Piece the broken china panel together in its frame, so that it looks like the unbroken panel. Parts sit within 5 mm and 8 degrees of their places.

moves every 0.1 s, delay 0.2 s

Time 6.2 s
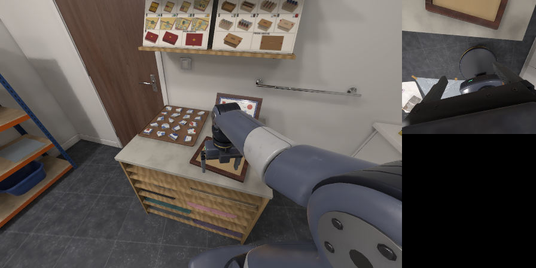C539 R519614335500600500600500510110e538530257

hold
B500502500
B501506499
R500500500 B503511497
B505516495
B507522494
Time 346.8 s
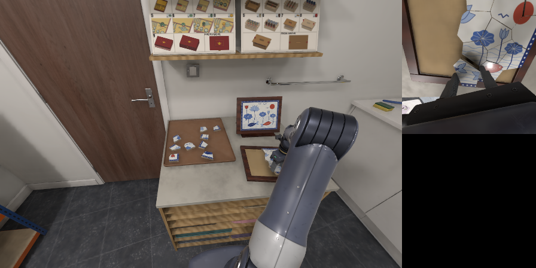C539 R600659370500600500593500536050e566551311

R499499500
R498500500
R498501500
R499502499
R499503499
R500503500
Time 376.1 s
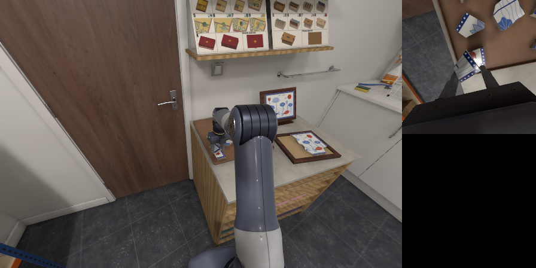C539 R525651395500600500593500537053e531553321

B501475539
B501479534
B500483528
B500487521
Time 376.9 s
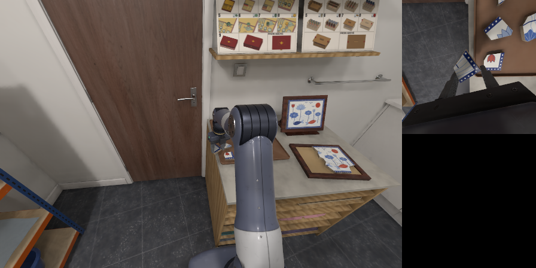C539 R525651395500600500593500538053e531553321

B502474499
B503461499
B504452500
B505445500
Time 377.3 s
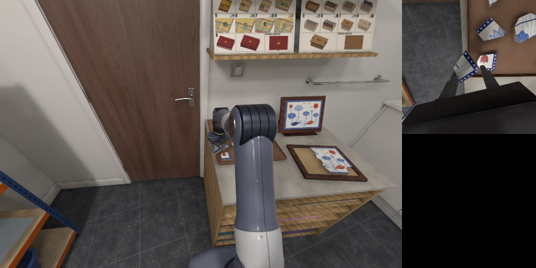C539 R525651395500600500593500537053e532553321

B505441500
B505439500
B505440499
B505442499
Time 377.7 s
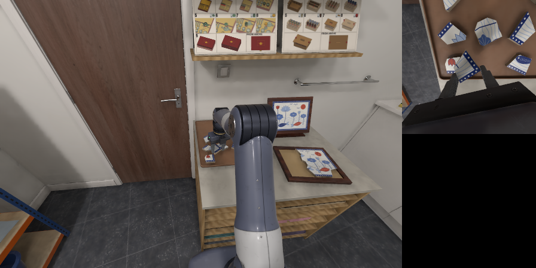C539 R525651395500600500593500537053e531553321

B504450500
B503458500
B502470500
B501483500
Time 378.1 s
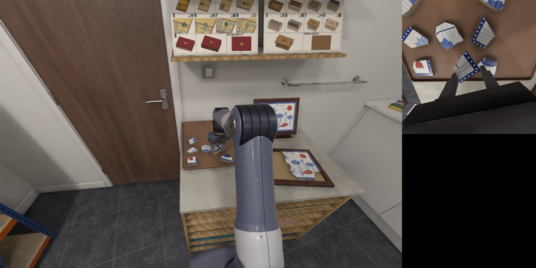C539 R525651395500600500593500538053e531553320

hold
hold
hold
hold
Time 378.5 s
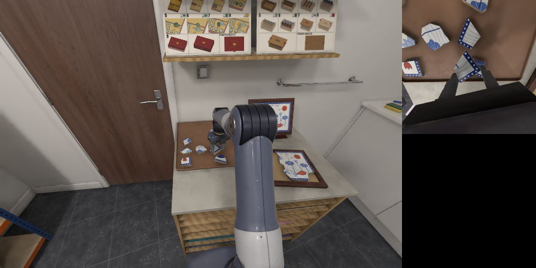C539 R525651395500600500593500538053e531553321

hold
R504499498500501500500
R508499496500502500500
R515499494500503500500
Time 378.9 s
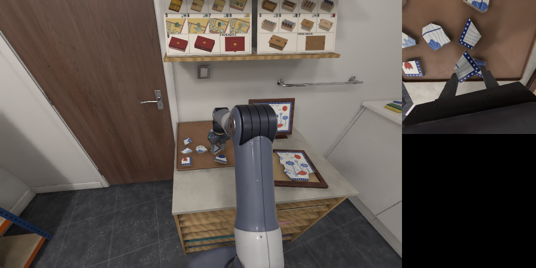C539 R525651395500600500593500537053e532553320

R523499492500504500500
R531499489500506500500
R538500485500508500500
R545500484500509500500
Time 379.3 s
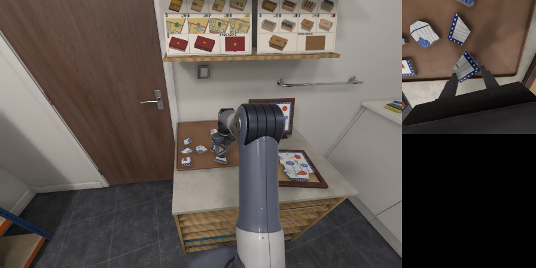C539 R535651392500600500595500531053e536551318

R549499484500510500500
R550500484500510500500
R550500484500510499500
R548498484500510499500
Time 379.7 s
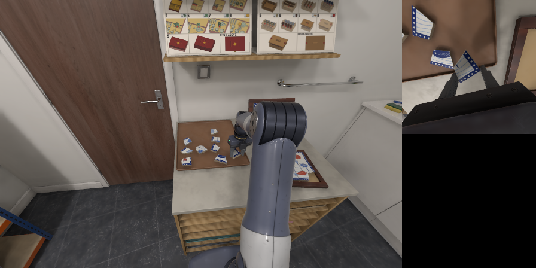C539 R555652385500600500599500516053e545548314

R547498483500510500500
R549499483500510500500
R551499483500510499500
R551500482500510499500
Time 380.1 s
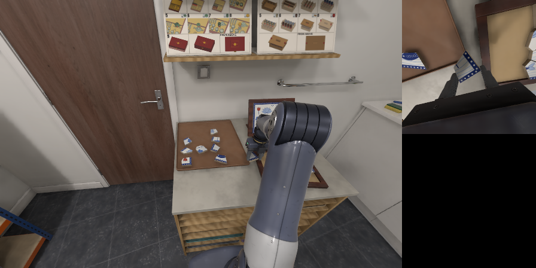C539 R577651378500600500600500501053e554547311

R550501482500511500500
R547502484500510500500
R546502486500510499500
R547501485500510499500
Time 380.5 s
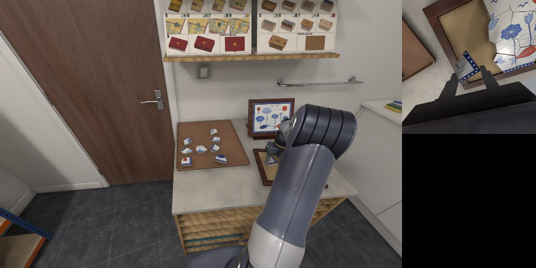C539 R599652371500600500599500485053e564549309

R547501484500510500500
R546502485500510500500
R544504485500509499500
R540505486500507499500
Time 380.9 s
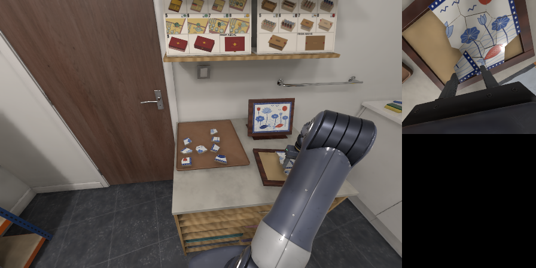C539 R620653365499600500595500470053e574553307

R536505487
R532505489500502500500
R528503490
R523504492
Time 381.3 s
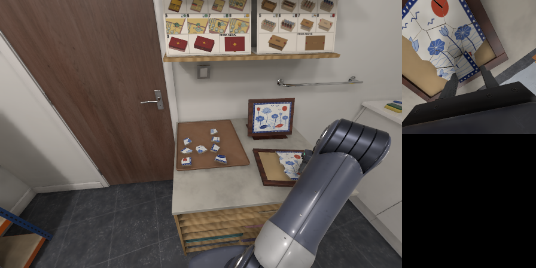C539 R636656359500600500593500463053e583558307

R518504494
R513505495
R510504496
R506504497
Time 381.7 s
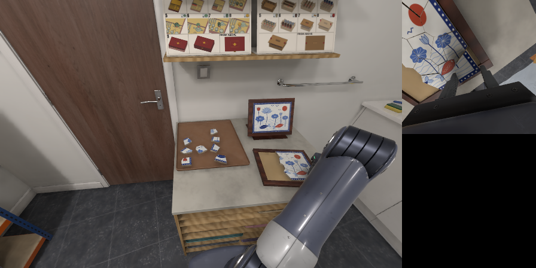C539 R645658356500600499593500463053e588562306

R503504498
hold
hold
R499500499
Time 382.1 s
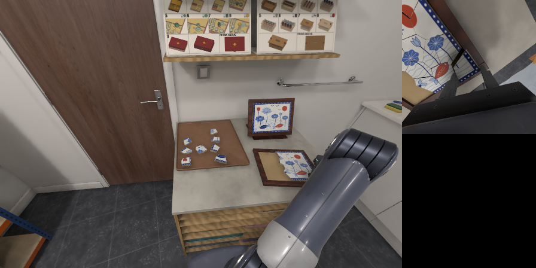C539 R647660356500600500593500463053e589563306

hold
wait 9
R499499500
R498499500
hold
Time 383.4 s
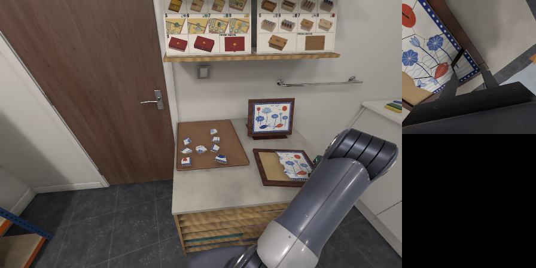C539 R646660356500600500593500463053e589563306

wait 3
R499500500
R499502501
R499503501
R498503501
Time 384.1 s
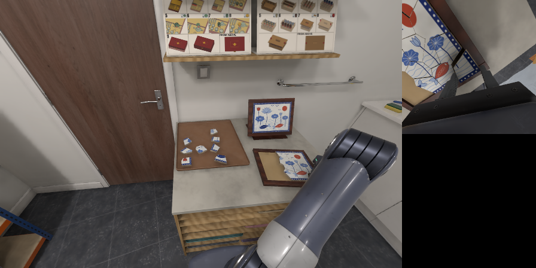C539 R646660356500600500593500463053e589563307

R497503501
R497502502
R498500502
hold
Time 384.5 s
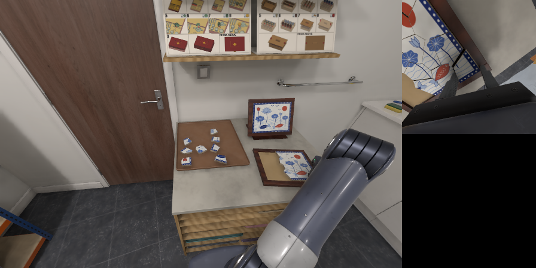C539 R645662356500600499593500463053e589564307

R499499500
hold
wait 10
R498499499500499500500
hold
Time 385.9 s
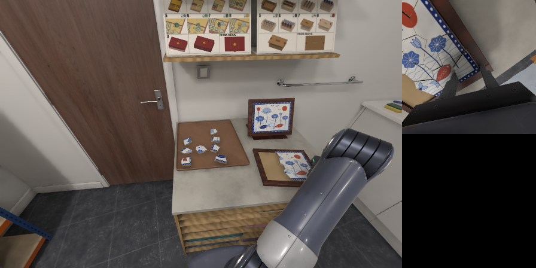C539 R645662357500600500593500463053e589564308

hold
hold
hold
R499499499
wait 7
R499500500501500500514
R499500500501500500509
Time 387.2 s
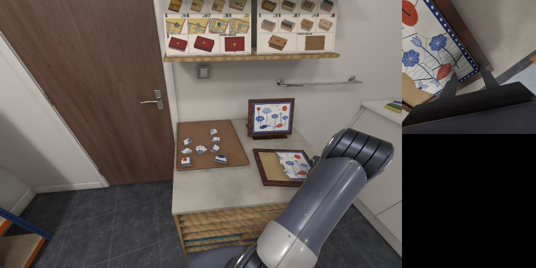C539 R645662357500600499593500464053e589563308

hold
hold
R499498499
R499497500
R499493500
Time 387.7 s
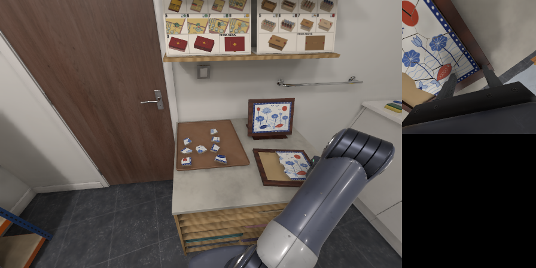C539 R644662357500600500593500464062e589563307

R499489500
R500486499
R500485500
R500487500
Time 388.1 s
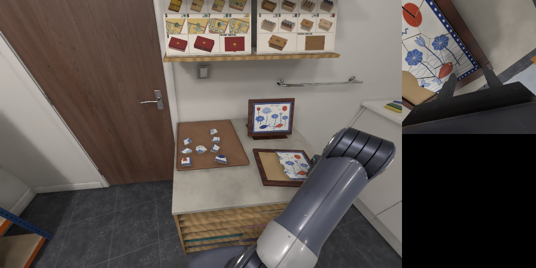C539 R644659357500600500593500464062e588562307

R500492500
hold
hold
hold
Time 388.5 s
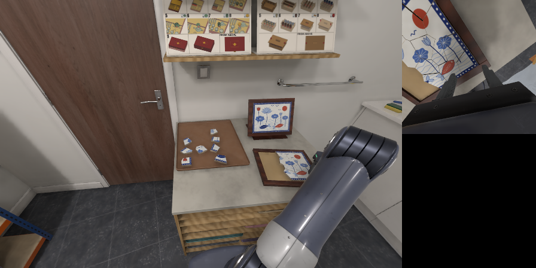C539 R645655357500600500593500464062e587561306

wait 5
R497499500500499499505
R493499502
R488498503500497500497
R483498503500495500500
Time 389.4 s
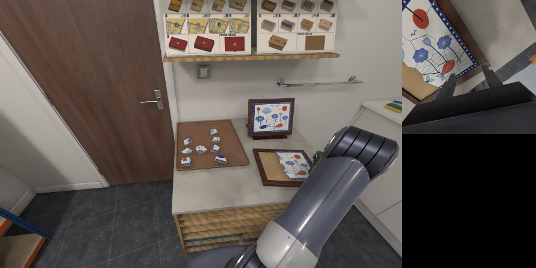C539 R644655357501600500594500465067e586560306

R477498505500494500500
R470498508500492500500
R464498510500490500500
R459499512500489500500
